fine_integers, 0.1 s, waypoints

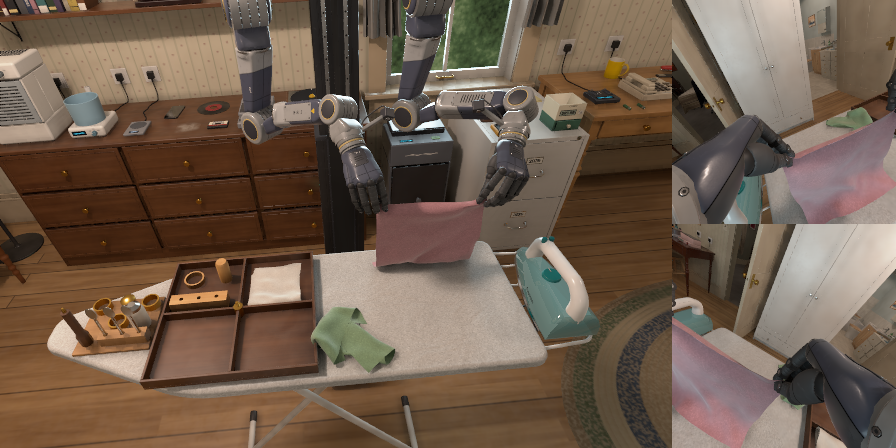R 415 53 1102, 20 24 -95, 97 9 23, 0, tips 16 42 124, 23 50 126, 4 46 125, -13 47 121, -28 49 109. L 416 287 1100, 18 -44 -88, -97 8 -24, 0, tips 14 -44 125, 23 -51 126, 4 -52 126, -13 -47 121, -27 -49 110. Base. Camera 1123 -77 1649, -77 3 -64, 8 100 -5
41543,5275,110227,-20526,-23067,-4992,0,1608,4175,12448,2298,5007,12564,377,4598,12486,-1280,4732,12112,-2787,4895,10941,41573,28660,109986,19103,-21814,6985,0,1382,-4367,12535,2260,-5052,12576,383,-5242,12610,-1273,-4684,12114,-2709,-4938,10956,0,0,0

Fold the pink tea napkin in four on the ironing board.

43030,5146,109212,-20620,-22956,-4948,0,1671,5942,11678,2015,3782,12012,447,4142,12246,-1280,4767,12111,-2778,4965,10939,43082,29033,108948,19158,-21701,7032,0,1680,-6496,11720,2009,-3976,12149,391,-4697,12327,-1273,-4721,12113,-2751,-4978,10955,-2,4,0
